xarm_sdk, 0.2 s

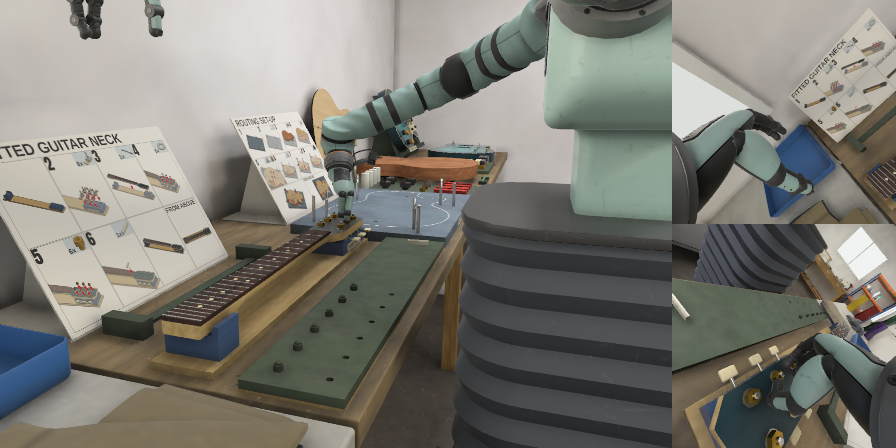R 442 -322 49, 0 0 -100, -35 94 0, 9, tips 14 24 91, 14 55 92, 6 37 62. L 501 254 390, 0 0 -100, -100 0 0, 70, tips 12 2 105, 18 -80 105, 3 -81 105. Base. Camera 77 774 329, 32 -92 -24, -94 -33 0
right.set_servo_cartesian([442.3, -322.3, 49.0, 179.9, 0.0, -159.2])
right.set_gripper_position(95)
right.move_thumb(14.4, 24.1, 90.7)
right.move_index(14.5, 54.7, 92.2)
right.move_middle(5.5, 36.8, 61.9)
left.set_servo_cartesian([501.2, 253.7, 389.6, -179.7, -0.1, -90.1])
left.set_gripper_position(736)
left.move_thumb(12.2, 2.0, 104.7)
left.move_index(17.5, -80.2, 105.3)
left.move_middle(3.4, -80.6, 105.4)
base.move(0.0, 0.0, 0.0)

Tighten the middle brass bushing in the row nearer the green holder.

right.set_servo_cartesian([442.6, -322.8, 47.3, 179.9, 0.0, -159.3])
right.set_gripper_position(89)
right.move_thumb(13.9, 24.8, 90.1)
right.move_index(14.5, 54.5, 92.1)
right.move_middle(5.5, 36.9, 62.1)
left.set_servo_cartesian([501.4, 253.8, 389.2, -179.8, -0.1, -90.2])
left.move_thumb(12.3, 2.0, 104.8)
left.move_index(17.5, -80.3, 105.3)
left.move_middle(3.4, -80.8, 105.4)
